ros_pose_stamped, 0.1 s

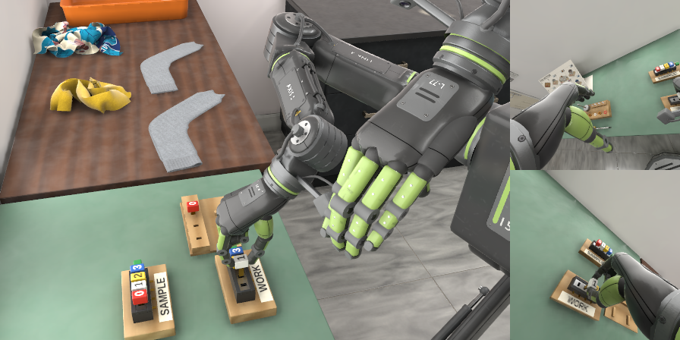R 437 -268 82, 3 -2 -100, 94 -34 4, 7, tips 15 33 124, 15 64 125, 7 45 63, -10 43 56, -22 42 51. L 425 -40 344, 0 0 -100, -100 0 0, 96, tips 15 12 123, 21 -106 124, 4 -106 125, -13 -107 122, -28 -104 102. Base. Camera 731 193 649, -46 -67 -59, -83 56 1
right_pose: {position: {x: 0.4366, y: -0.2677, z: 0.0825}, orientation: {x: 0.819, y: 0.574, z: 0.006, w: 0.018}}
right_gripper: {position: 0.0072}
right_thumb: {thumb_x: 0.0148, thumb_y: 0.0326, thumb_z: 0.1236}
right_index: {index_x: 0.0151, index_y: 0.0645, index_z: 0.1248}
right_middle: {middle_x: 0.0067, middle_y: 0.0450, middle_z: 0.0627}
right_ring: {ring_x: -0.0100, ring_y: 0.0432, ring_z: 0.0556}
right_little: {little_x: -0.0219, little_y: 0.0416, little_z: 0.0508}
left_pose: {position: {x: 0.4247, y: -0.0399, z: 0.3441}, orientation: {x: -0.707, y: 0.707, z: 0.001, w: 0.000}}
left_gripper: {position: 0.0960}
left_thumb: {thumb_x: 0.0150, thumb_y: 0.0120, thumb_z: 0.1231}
left_index: {index_x: 0.0211, index_y: -0.1056, index_z: 0.1242}
left_middle: {middle_x: 0.0040, middle_y: -0.1062, middle_z: 0.1253}
left_ring: {ring_x: -0.0126, ring_y: -0.1069, ring_z: 0.1215}
left_little: {little_x: -0.0282, little_y: -0.1044, little_z: 0.1022}
base: {forward: 0.0000, left: 0.0000, turn_left: 0.000}

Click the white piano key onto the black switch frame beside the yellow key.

right_pose: {position: {x: 0.4360, y: -0.2675, z: 0.0772}, orientation: {x: 0.820, y: 0.572, z: 0.009, w: 0.024}}
right_gripper: {position: 0.0000}
right_thumb: {thumb_x: 0.0157, thumb_y: 0.0444, thumb_z: 0.1197}
right_index: {index_x: 0.0169, index_y: 0.0525, index_z: 0.1215}
right_middle: {middle_x: 0.0067, middle_y: 0.0451, middle_z: 0.0628}
right_ring: {ring_x: -0.0102, ring_y: 0.0435, ring_z: 0.0554}
right_little: {little_x: -0.0214, little_y: 0.0417, little_z: 0.0514}
left_pose: {position: {x: 0.4247, y: -0.0398, z: 0.3441}, orientation: {x: -0.707, y: 0.707, z: 0.001, w: 0.001}}
base: {forward: -0.0002, left: 0.0000, turn_left: 0.000}
